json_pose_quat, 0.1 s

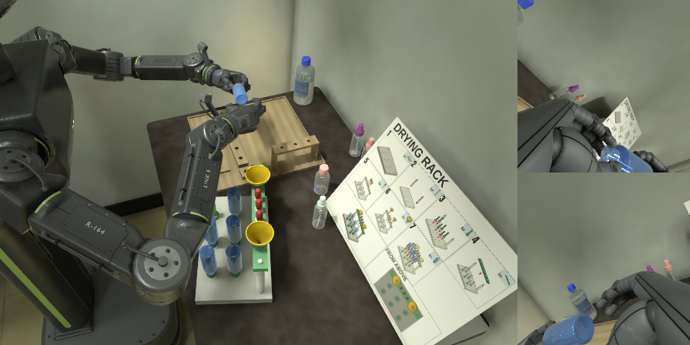R 533 23 233, 8 93 -37, 100 -8 0, 47, tips 13 10 105, 20 69 106, 5 69 105, -9 34 56, -18 33 50. L 541 127 212, -4 -96 27, -97 10 21, 12, tips 13 -26 105, 20 -51 105, 5 -50 106, -8 -35 49, -18 -34 44. Base. Camera 383 -762 875, 15 65 -75, 97 -24 -1
{"right": {"position": [0.533, 0.023, 0.233], "rotation": [0.379, -0.609, -0.562, -0.412], "gripper": 0.047, "thumb": [0.013, 0.010, 0.105], "index": [0.020, 0.069, 0.106], "middle": [0.005, 0.069, 0.105], "ring": [-0.009, 0.034, 0.056], "little": [-0.018, 0.033, 0.050]}, "left": {"position": [0.541, 0.127, 0.212], "rotation": [0.633, 0.463, -0.388, 0.485], "gripper": 0.012, "thumb": [0.013, -0.026, 0.105], "index": [0.020, -0.051, 0.105], "middle": [0.005, -0.050, 0.106], "ring": [-0.008, -0.035, 0.049], "little": [-0.018, -0.034, 0.044]}, "base": [0.000, 0.000, 0.000]}

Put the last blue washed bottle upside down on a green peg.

{"right": {"position": [0.533, 0.031, 0.234], "rotation": [0.383, -0.611, -0.559, -0.410], "middle": [0.005, 0.069, 0.106], "little": [-0.017, 0.033, 0.050]}, "left": {"gripper": 0.000, "thumb": [0.013, -0.035, 0.102], "index": [0.020, -0.047, 0.104], "middle": [0.005, -0.045, 0.103], "ring": [-0.009, -0.036, 0.049]}}
